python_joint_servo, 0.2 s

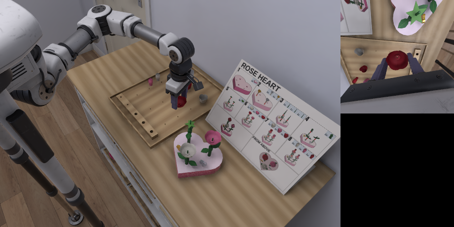R joints -12 94 85 113 85 93 -9, 565 -318 175, 0 0 -100, -100 4 0, 54. Torso joints 690. Base. Camera 3 -637 858, 55 35 -76, 54 -84 0
arm.servo_j([-0.212, 1.637, 1.488, 1.968, 1.477, 1.621, -0.153])
arm.gripper.move(0.054)
torso.move(0.690)
base.move(0.000, 0.000, 0.000)

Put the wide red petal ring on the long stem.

arm.servo_j([-0.107, 1.676, 1.442, 1.935, 1.426, 1.652, -0.187])
arm.gripper.move(0.044)
